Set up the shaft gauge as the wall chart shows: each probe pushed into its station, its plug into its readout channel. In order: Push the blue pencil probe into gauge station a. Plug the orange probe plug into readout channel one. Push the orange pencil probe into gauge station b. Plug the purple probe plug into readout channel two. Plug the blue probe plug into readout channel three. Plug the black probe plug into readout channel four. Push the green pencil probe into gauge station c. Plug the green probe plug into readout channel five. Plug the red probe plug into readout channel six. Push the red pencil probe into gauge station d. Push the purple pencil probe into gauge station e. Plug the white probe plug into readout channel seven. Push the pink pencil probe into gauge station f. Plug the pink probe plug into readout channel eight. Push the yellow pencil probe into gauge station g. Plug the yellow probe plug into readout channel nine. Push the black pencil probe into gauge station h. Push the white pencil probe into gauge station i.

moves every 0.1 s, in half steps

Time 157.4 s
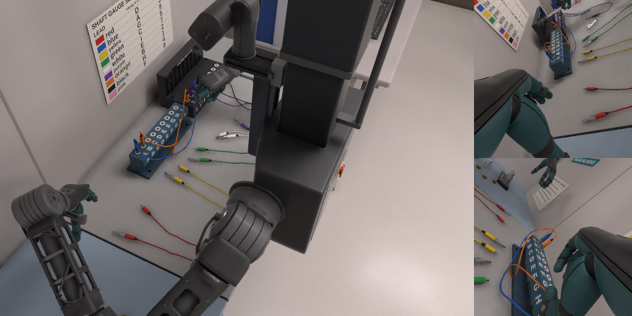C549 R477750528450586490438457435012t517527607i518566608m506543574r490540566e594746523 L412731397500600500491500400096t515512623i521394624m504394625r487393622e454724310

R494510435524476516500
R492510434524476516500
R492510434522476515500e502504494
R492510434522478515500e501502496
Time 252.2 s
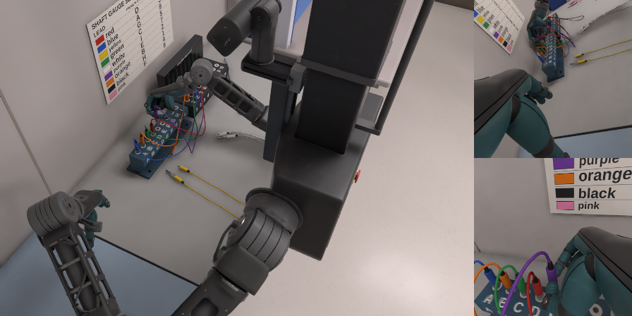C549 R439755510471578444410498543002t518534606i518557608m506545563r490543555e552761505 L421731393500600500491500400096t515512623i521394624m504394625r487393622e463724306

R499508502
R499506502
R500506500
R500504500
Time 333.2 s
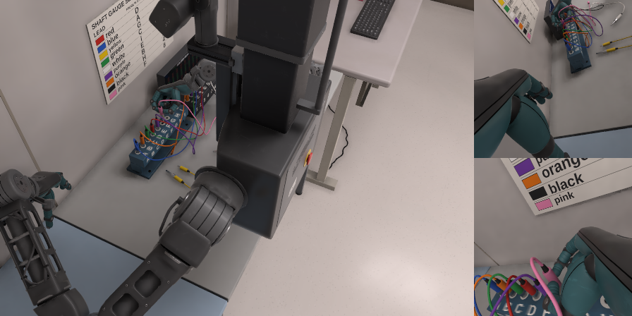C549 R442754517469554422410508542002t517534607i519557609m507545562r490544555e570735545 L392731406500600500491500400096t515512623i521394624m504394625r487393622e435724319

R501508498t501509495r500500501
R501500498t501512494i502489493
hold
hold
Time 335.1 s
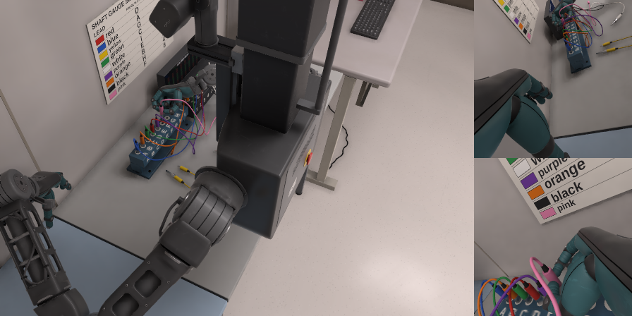C549 R442754517462545419409497542002t517534606i518557609m507545562r490544555e572741539 L392731406500600500491500400096t515512623i521394624m504394625r487393622e435724319

R500506500
R500506500
R500506500
R500508500
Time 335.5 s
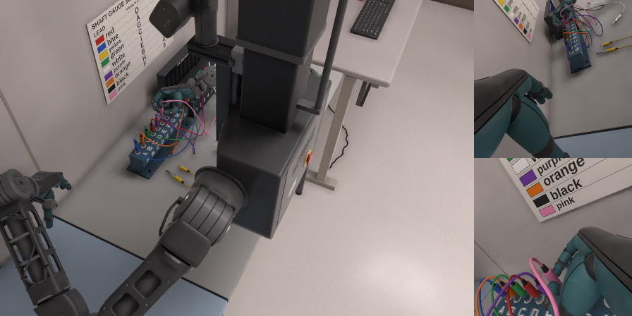C549 R442755517462545420409497542002t517534606i518557609m507545562r490544555e572741538 L392731406500600500491500400096t515512623i521394624m504394625r487393622e435724319

R500510500
R500510500
R500510500
R500512500t501509496i502491495r500500501
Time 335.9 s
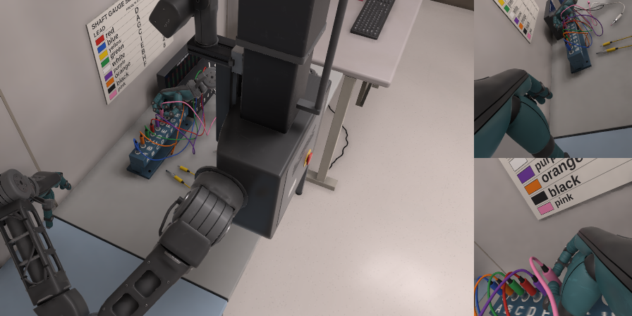C549 R442757517462545420409497542002t517534606i518558609m507545562r490544555e572742537 L392731406500600500491500400096t515512623i521394624m504394625r487393622e435724319

R500500500t501511495i502489494
R503496499t501513494i502488493
hold
hold
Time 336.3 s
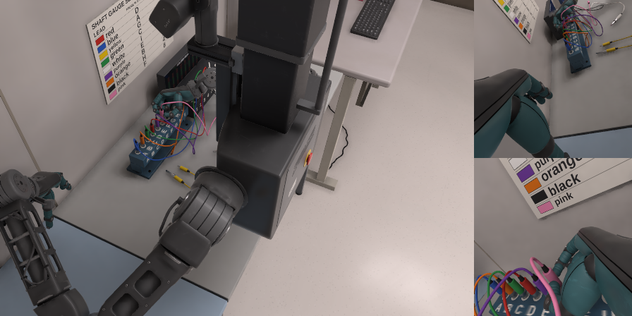C549 R442757517462545419409497542001t516535606i518558609m507545562r490544556e572742537 L392731406500600500491500400096t515512623i521394624m504394625r487393622e435724319

Ri503487492
hold
Rt503512493
R500502500t503514492i503485490
R500506500t504516491i504484489
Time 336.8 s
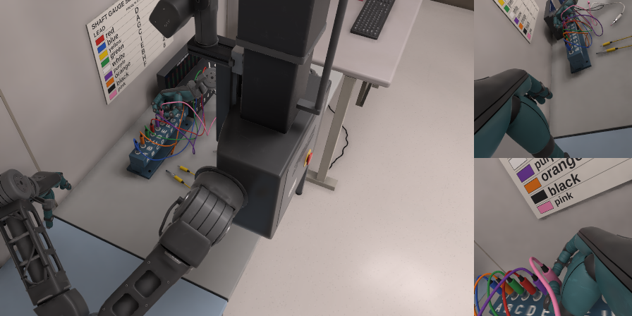C549 R442758516462545419409497542001t516535606i519558609m507545562r490544556e572742537 L392731406500600500491500400096t515512623i521394624m504394625r487393622e435724319

R500510500t503516490i503483488
R502514501t502512493i502487492
R502516501t502514492i503486491
R502514501t502515492i502485490
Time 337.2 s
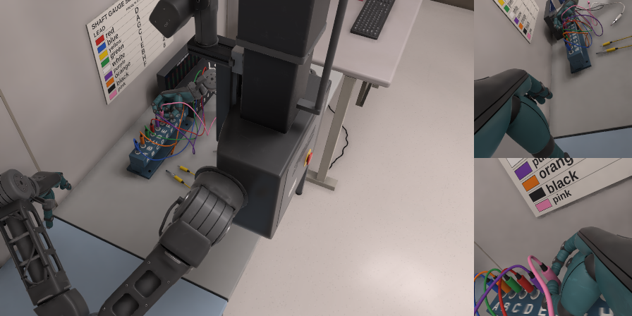C549 R442759517461545419409497542001t518535606i520557609m507545562r490544556e572743537 L392731406500600500491500400096t515512623i521394624m504394625r487393622e435724319

R503516499t501516490i501484489
R505520498
R505522498t501517490
R505522498
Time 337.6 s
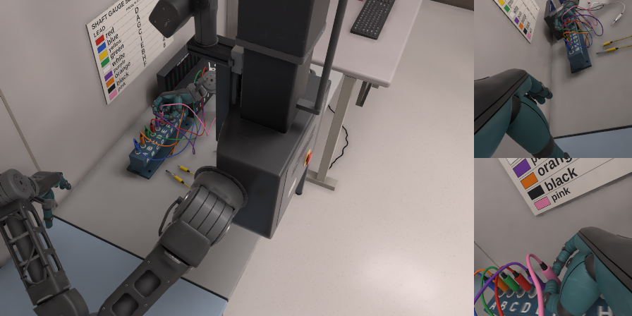C549 R441761517461545420409497542001t519535606i520557608m507545562r490544556e572744536 L392731406500600500491500400096t515512623i521394624m504394625r487393622e435724319

R505522498
R505522498
R505520498
hold
hold
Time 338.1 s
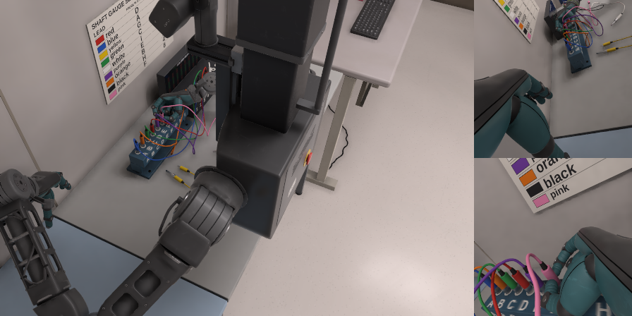C549 R441762517461545420409496542001t520535606i520557608m507545562r490543556e572744535 L392731406500600500491500400096t515512623i521394624m504394625r487393622e435724319

R506514500
Rt500513493i501487492
Rt500504498i500495498
Rt500499500i499501500
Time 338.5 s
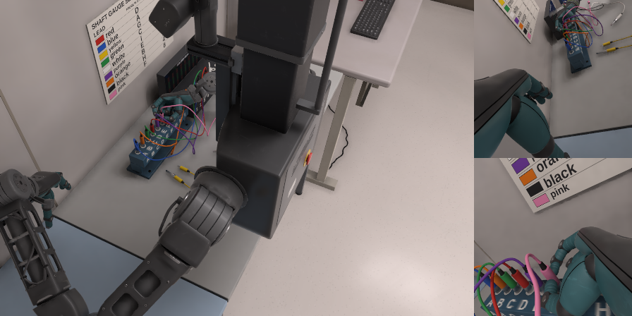C549 R442763517461546420409496542001t520535606i521558609m507545562r490543556e572744535 L392731406500600500491500400096t515512623i521394624m504394625r487393622e435724319

R506512500498500499500t500497500i498503500
Rt499495501i499505500
Rt498492501i498508499m500499505r501497503
Rt498496500m500498507r500498504
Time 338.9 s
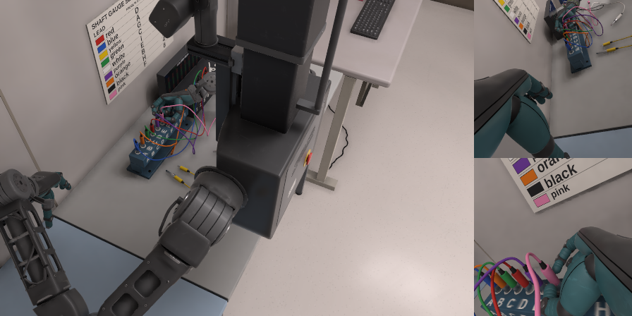C549 R442763517461546420409495541011t519528607i519565608m507544565r490541557e573744535 L392731406500600500491500400096t515512623i521394624m504394625r487393622e435724319

R504512500i499503499m500498507r500498509
R504510501i499500500m500500506r500499508
R506504502m500500505r501500508
R505498504r501500508
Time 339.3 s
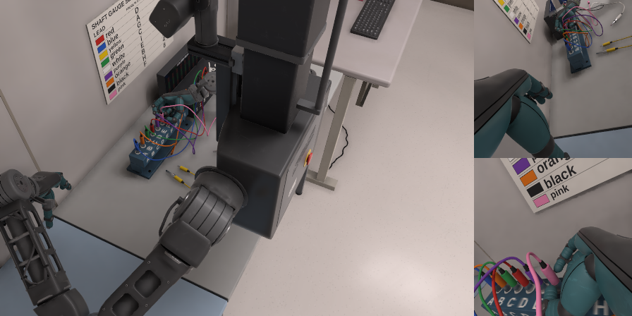C549 R443762517461546420409496542011t518528606i518566608m507543573r490539566e573744535 L392731406500600500491500400096t515512623i521394624m504394625r487393622e435724319

R503498503r501502507
hold
R500500500r500501503
hold
R502498501r500499500
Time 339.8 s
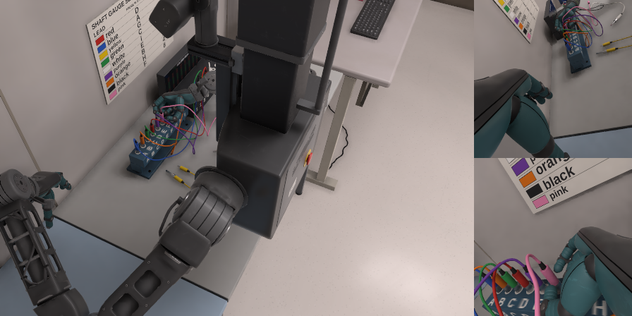C549 R443762517461546420409497542011t518528606i517566608m507543574r491541572e573743535 L392731406500600500491500400096t515512623i521394624m504394625r487393622e435724319

R507488514
R515474527r499500496
R525458534503500497500r499500495
R536444529509500495500
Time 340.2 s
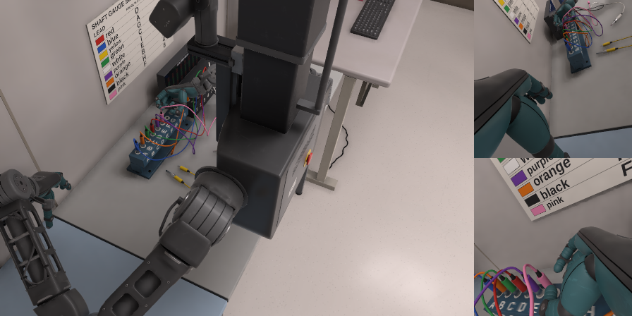C549 R445758521461546420409497542011t518528606i517566608m507543574r490540570e576740537 L392731406500600500491500400096t515512623i521394624m504394625r487393622e435724319

R546440514519500490500r500500498
R552440499527500487500
R559450504532500485500
R561464520535502484500
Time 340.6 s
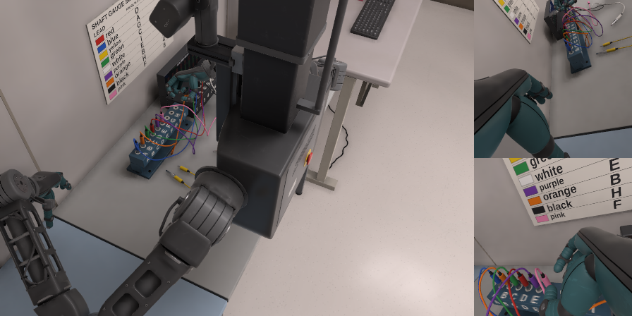C549 R458744525466564431409497542011t518528606i517566608m507543574r490540567e586727540 L392731406500600500491500400096t515512623i521394624m504394625r487393622e435724319

R558482538533502483500
R553496551533500483500
R550504559532500485500
R549508560532500485500
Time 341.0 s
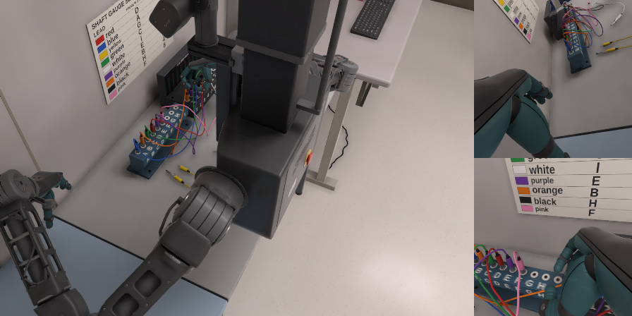C549 R470743535474582449409498542011t518528606i517566608m507543574r490540567e592724536 L392731406500600500491500400096t515512623i521394624m504394625r487393622e435724319

R548508558533500483500
R548508558533500483500
R547508560533500483500
R548510558533502483500
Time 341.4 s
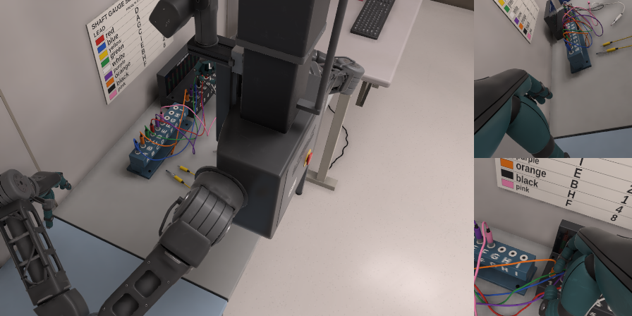C549 R481745549485595471409499542011t518528606i517566608m507543574r490540567e596723533 L392731406500600500491500400096t515512623i521394624m504394625r487393622e435724319

R546510557535502484500e511508483
R547510555535500484500e508514480
R547510555533500483500
R546510557533500483500e508510480
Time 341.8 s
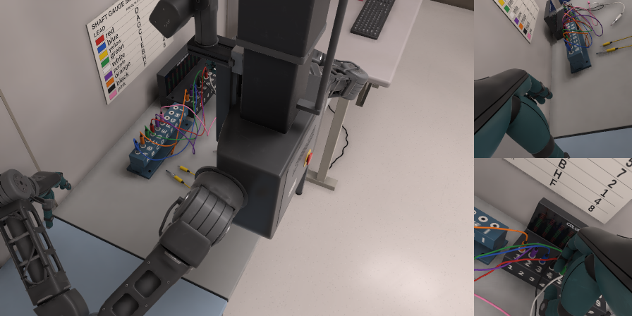C549 R492747562497600496410499543011t518528606i517566608m507543574r490540567e599725529 L392731406500600500491500400096t515512623i521394624m504394625r487393622e435724319

R546510557535500484500e505520476
R545512555535502484500
R547512555533502483500e511508477
R548510558533500483500e506522470
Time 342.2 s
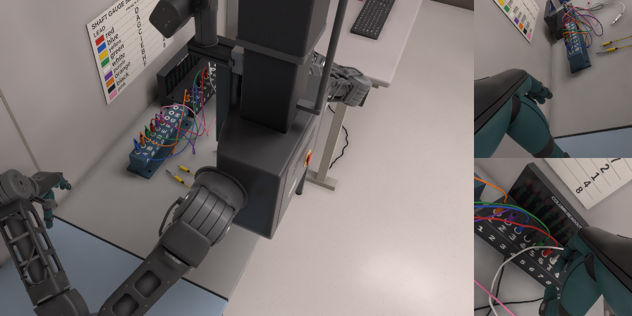C549 R502749574508598518410500543011t518528606i517566608m507543574r490540567e601728524 L392731406500600500491500400096t515512623i521394624m504394625r487393622e435724319

R546514557533500483500e506522470
R545518555534502485500e505522465
R544528552534502485500e503528460
R540542546533502483500e506522459
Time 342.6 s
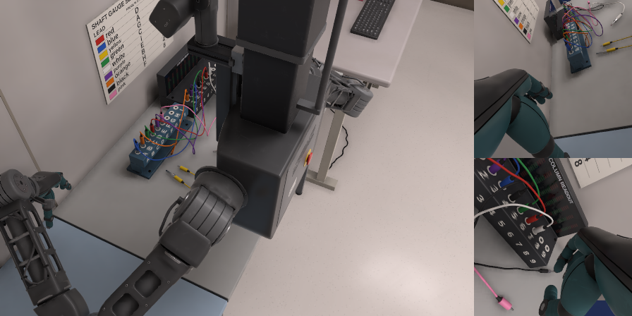C549 R513752588520589542410499544011t518528606i517566608m507543574r490540567e601734516 L392731406500600500491500400096t515512623i521394624m504394625r487393622e435724319

R529558535533500483500e507516462
R521570523534500485500e506518459
R515570512531500487500
R509562506526500489500
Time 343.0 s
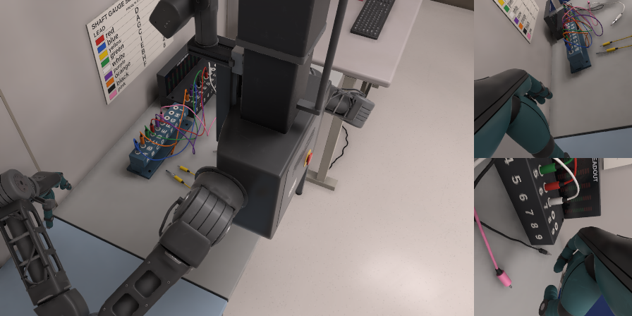C549 R519765596530573562410500545011t518528606i517566608m507543574r490540567e602738507 L392731406500600500491500400096t515512623i521394624m504394625r487393622e435724319

R503548503521500491500
R501534503514500493500
R500518500508500497500
R500506500
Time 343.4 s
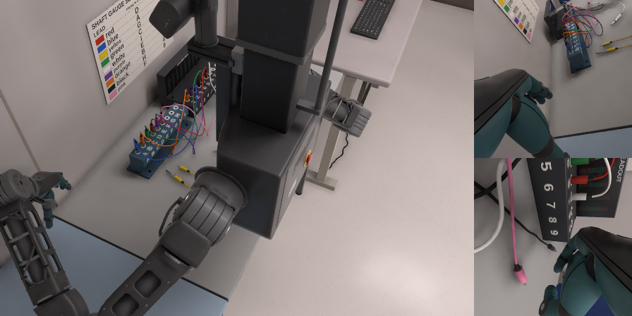C549 R520774597535561571411500545011t518528606i517566608m507543574r490540567e600742502 L392731406500600500491500400096t515512623i521394624m504394625r487393622e435724319

hold
hold
hold
R503520503
R503540503500498500500
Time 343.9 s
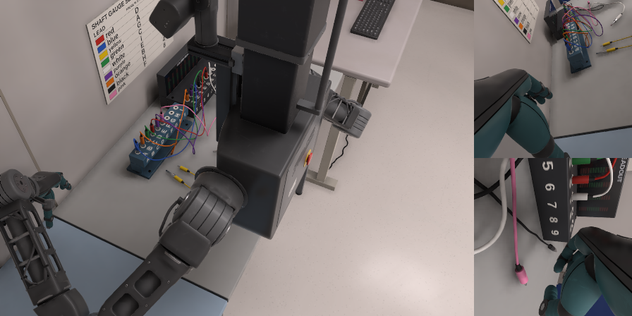C549 R521776597535561571411499545011t518528606i517566608m507543574r490540567e600743502 L392731406500600500491500400096t515512623i521394624m504394625r487393622e435724319

R502548501
R502546501500498500500
R500538500
R498528499
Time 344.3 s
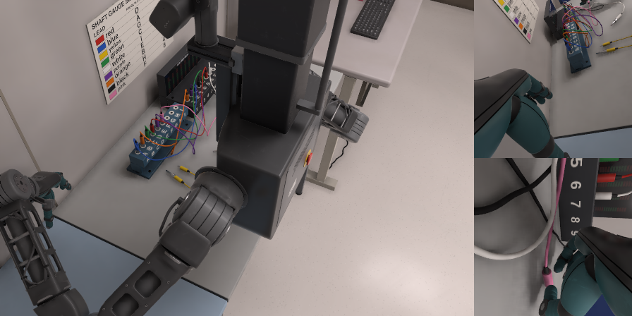C549 R521786597534561571410500543011t518528606i517566608m507543574r490540567e598746499 L392731406500600500491500400096t515512623i521394624m504394625r487393622e435724319

R500514500
R500504500
hold
Rt501505501i501495500
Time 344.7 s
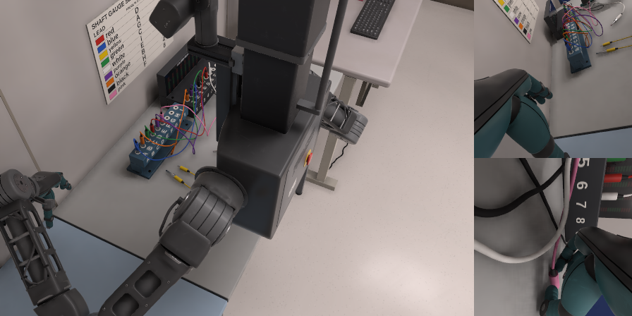C549 R521787597534561571410499543011t517528606i517566608m507543574r490540567e598746499 L392731406500600500491500400096t515512623i521394624m504394625r487393622e435724319

hold
Rt501504500i501495500
Ri500495500
Ri500495500
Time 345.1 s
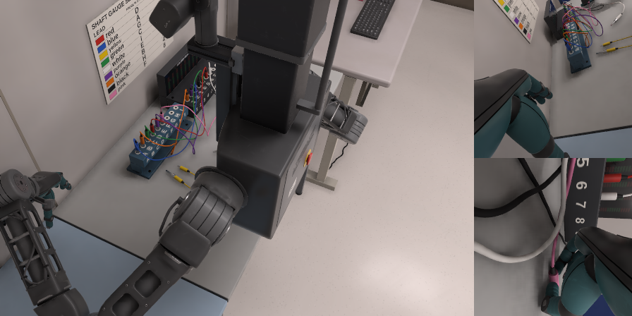C549 R521787597534561572410499543003t517533606i518560608m507543574r490540567e598746499 L392731406500600500491500400096t515512623i521394624m504394625r487393622e435724319

Rt500502500i500495500
Rt500503500
Rt501504498i501495497m500500499r500500498
Rt501510494i502490493m500500497r500500497
Rt502514491i503485490r500500497
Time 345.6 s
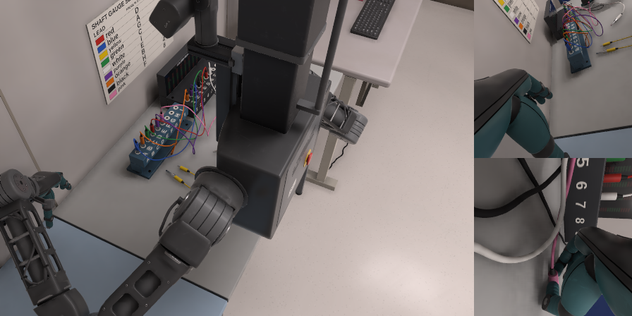C549 R521787598534561572410499543001t517534606i518558608m507543573r490540565e598746499 L392731406500600500491500400096t515512623i521394624m504394625r487393622e435724319

Rm500500497r500500497
R503502499t502516492i503484491m500500497r500500497
R503492499m500500497r500500497
R504476501m500500497r500500497
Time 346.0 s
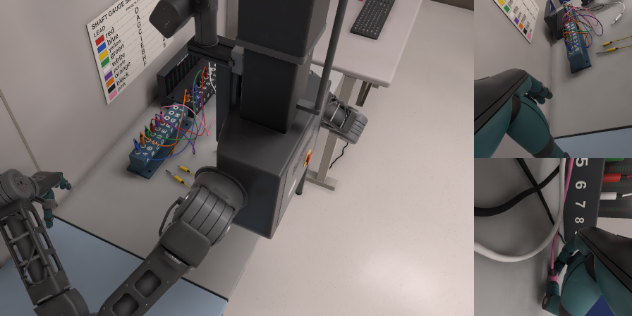C549 R521787597534561571410499543001t517534606i519557608m507543569r490540561e598746499 L392731406500600500491500400096t515512623i521394624m504394625r487393622e435724319

R504454506498500499500t502514492i502486491m500500497r500501497
R503440508495500502500t501509495i501490494m500500497r500501497e520464530
R502442505484500507500t501507496i501492495m500500497
R499448502473500513500r500501498
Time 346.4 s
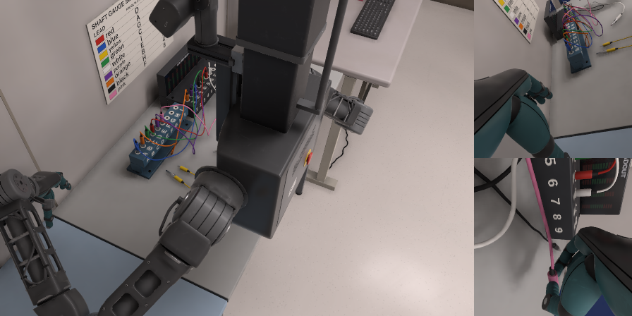C549 R521776598532566568410500543001t517534606i518557608m507543565r490541557e602739505 L392731406500600500491500400096t515512623i521394624m504394625r487393622e435723319

R497450501468500515500m500501498e510470534
R497450501466500515500i501493496r500501499e500488528
R496450500466500515500m500501499r500501499e497488529
R494450500466500515500t501508496i502492495
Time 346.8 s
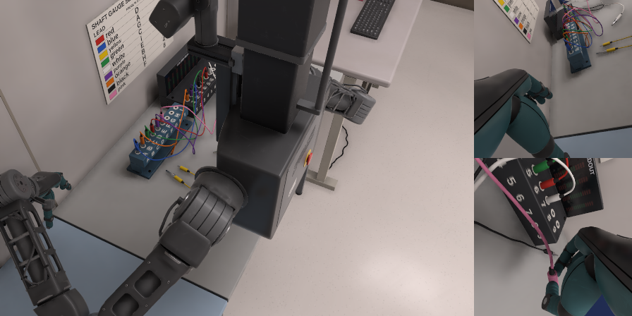C549 R520766598525582552410500543002t518534606i518557608m507544563r490542556e603734512 L392731406500600500491500400096t515512623i521394624m504394625r487393622e435724319

R491450501465500516500t501507496i502493496
R488454502467500517500
R484456502468500515500
R477460504466500515500
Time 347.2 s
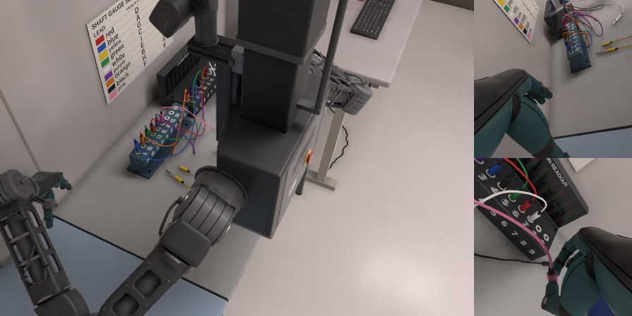C549 R517755597512596527410500543002t518534606i520557608m507545563r490543555e601731520 L392731406500600500491500400096t515512623i521394624m504394625r487393622e435724319

R472464506466500515500
R467468506465500516500
R461476506465500516500
R458484507468500515500e473482545
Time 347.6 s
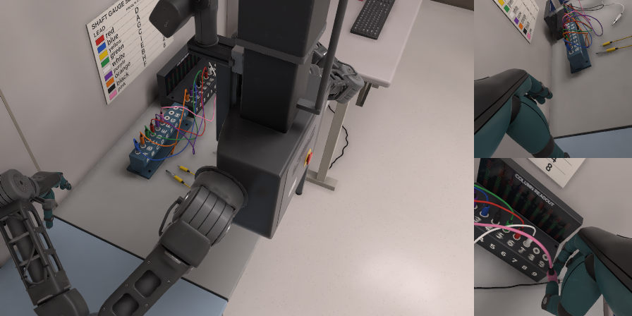C549 R509748597500600501410500543002t518534606i520557608m507545563r490543555e594729531 L392731406500600500491500400096t515512623i521394624m504394625r487393622e435724319

R458490509468500515500e475480542
R457498511468500515500
R456506513468500515500
R456514513467500517500
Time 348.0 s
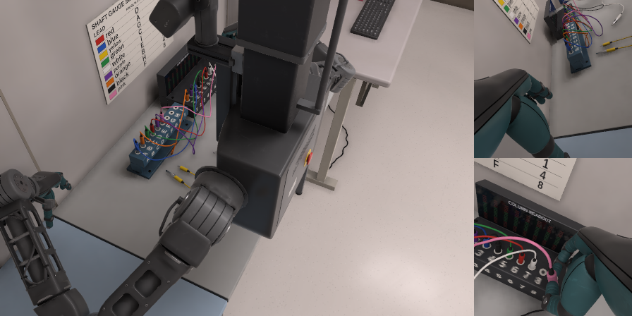C549 R499747599489597477409500543002t518534606i520557608m507545563r490543555e588725540 L392731406500600500491500400096t515512623i521394624m504394625r487393622e435724319

R461522512465500516500
R465528512466500515500
R466532515468500515500
R469536513470502516500
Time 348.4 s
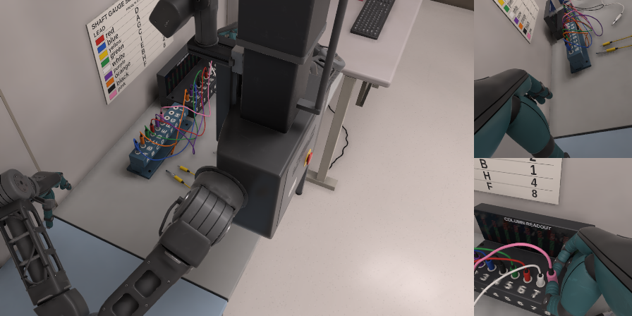C549 R491753601478585453409500542002t518534606i520557608m507545563r490543555e580724546 L392731406500600500491500400096t515512623i521394624m504394625r487393622e435724319

R470542512478502511500e467504517
R471548508487500506500t501509496i500491495e471504514
R476546506494500504500t501511495i501490494e475508507
R483538504t502512493i502488493
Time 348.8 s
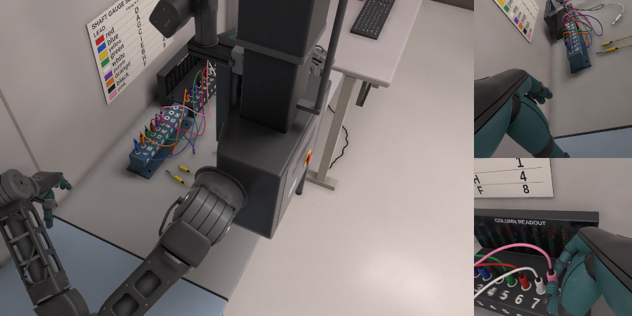C549 R484762602473578443410500543002t518534607i518557608m507545563r490543555e573725549 L392731406500600500491500400096t515512623i521394624m504394625r487393622e435724319

R493522501t501511494i502489494
Rt501507496i501493496
Ri501493496
R500500500
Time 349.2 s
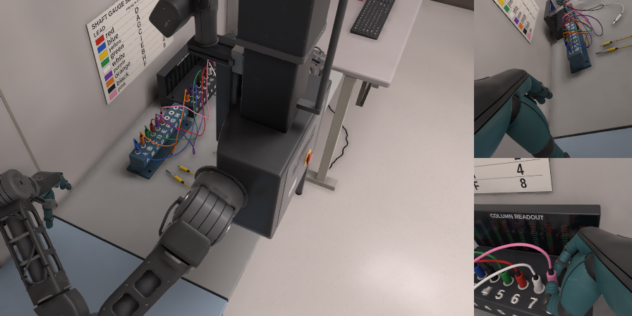C549 R484765603473578443410499543002t518534606i519557608m507545563r490543555e572726549 L392731406500600500491500400096t515512623i521394624m504394625r487393622e435723319

hold
hold
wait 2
R497504501
R495508502499500502500
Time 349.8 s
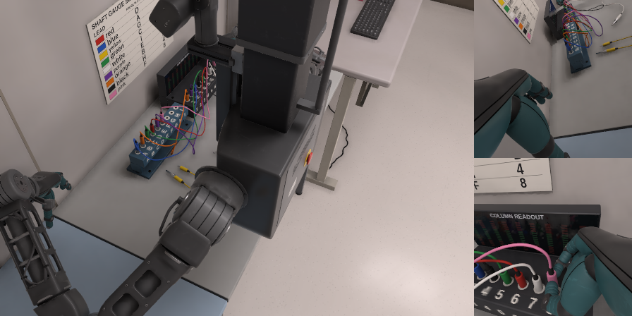C549 R483765603473578443410499543002t518534606i518557608m507545563r490543555e572726549 L392731406500600500491500400096t515512623i521394624m504394625r487393622e435723319

R494508504
R494506504501500503500
R497508503
R500510500
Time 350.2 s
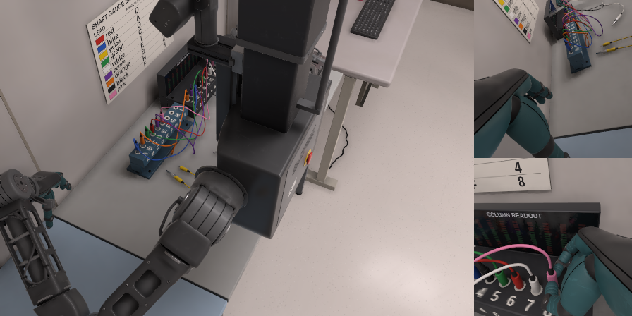C549 R482767604472577444410498543002t518534606i518557608m507545563r490543555e570727549 L392731406500600500491500400096t515512623i521394624m504394625r487393622e435723319

R500506500
R500504500
R499504502
R500506500
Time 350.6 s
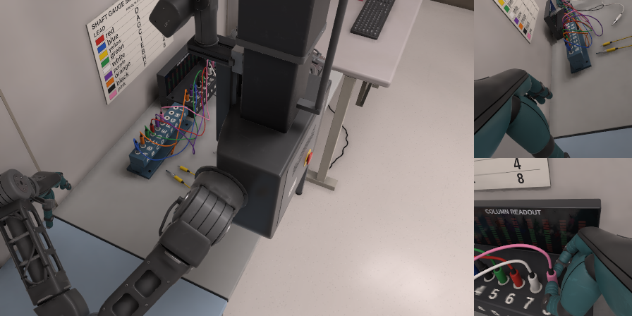C549 R482768604471577444410498543002t519534606i518557608m507545563r490543555e570728549 L392731406500600500491500400096t515512623i521394624m504394625r487393622e435723319

R500506500
R500506500
R500508500t500508496i502492496
R500512500t499510495i502491495
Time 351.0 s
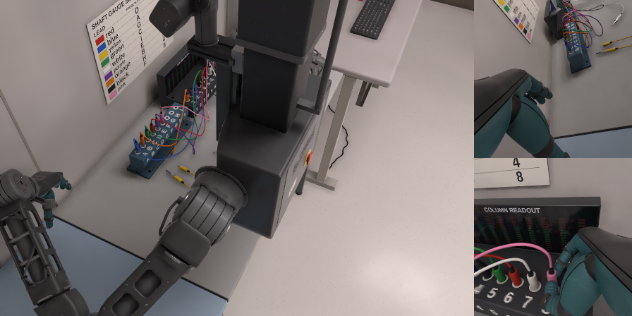C549 R482769604471577444410498543002t519534606i519557608m507545563r490543555e570728549 L392731406500600500491500400096t515512623i521394624m504394625r487393622e435723319

R500500500t499512494i502489494
R499496497t500512493i502488493
Rt501513493
Ri503487493
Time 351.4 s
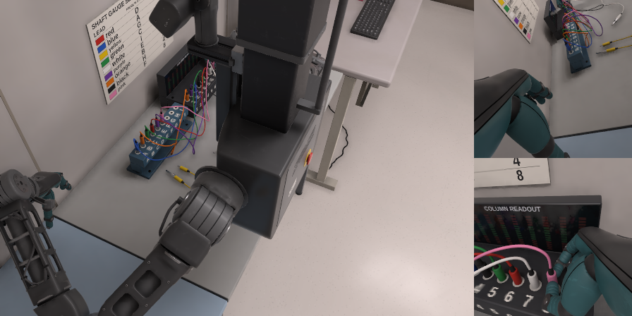C549 R482769603472577444410498543002t518534606i518557608m507545563r490543555e570728549 L392731406500600500491500400096t515512623i521394624m504394625r487393622e435724319

hold
hold
Rt502514492i503487492
Rt502516491i504485490
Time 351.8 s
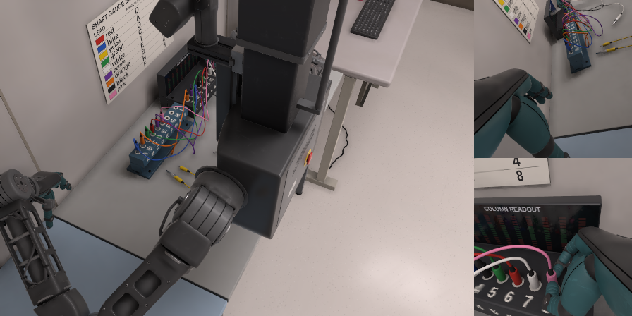C549 R482769603471577444410498543002t518534607i518557609m507545563r490543555e570728549 L392731406500600500491500400096t515512623i521394624m504394625r487393622e435723319

R500502500t502517490i504484489
R502508501
R502512501t501515491i503485490
R501516498t501513493i503487492
